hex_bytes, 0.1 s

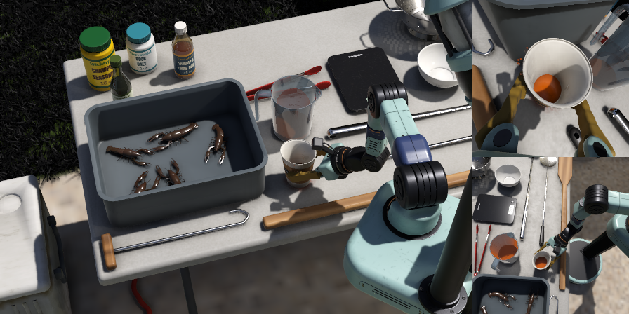R 123 1551 1200, -71 60 38, 47 0 88, 69. Camera 1617, -2 78 62, 100 3 0

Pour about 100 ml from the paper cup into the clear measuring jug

8027FC80981780B7EE00B
